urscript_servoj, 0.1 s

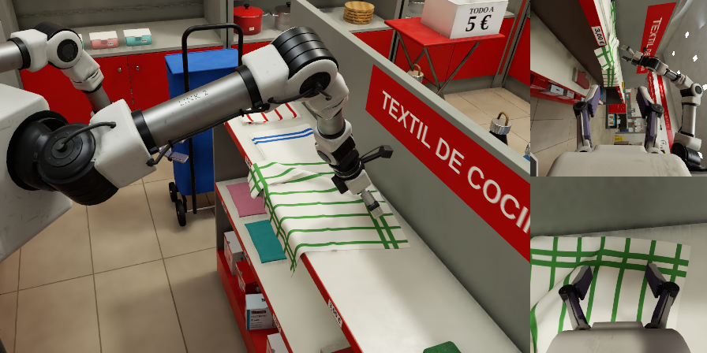R joints 122 41 89 -110 -24 -71, 599 -608 938, 37 -38 -85, -73 -68 -1, 84. L joints 93 -12 75 106 -83 99, 583 -75 940, 9 -100 -5, -13 -6 99, 60. Torso joints 741. Camera -372 -755 1686, 74 33 -59, 43 -90 3
servoj([2.1273, 0.7226, 1.5487, -1.9179, -0.4112, -1.2338]) # right
rq_move(31) # right
servoj([1.6239, -0.2173, 1.3120, 1.8488, -1.4435, 1.7316]) # left
rq_move(96) # left
set_torso([0.741])

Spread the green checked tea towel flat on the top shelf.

servoj([2.2072, 0.7502, 1.6378, -1.5789, -0.4619, -1.5078]) # right
servoj([1.6230, -0.2173, 1.3098, 1.8493, -1.4411, 1.7337]) # left
